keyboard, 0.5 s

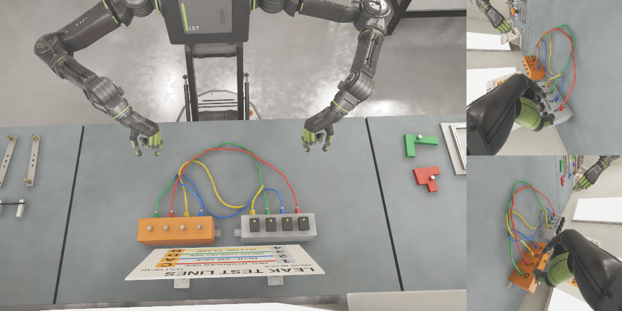R -270 943 413, -2 74 -67, 100 8 5, 22, tips 15 21 124, 15 73 125, 7 44 74, -10 40 66, -21 39 60. L 253 943 427, 6 76 -65, 100 -9 0, 22, tips 15 -21 124, 15 -73 126, 6 -43 74, -10 -40 66, -21 -39 60. Base. Camera 1140, -1 92 39, 100 1 0

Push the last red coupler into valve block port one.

R> d1 L> d1 s1
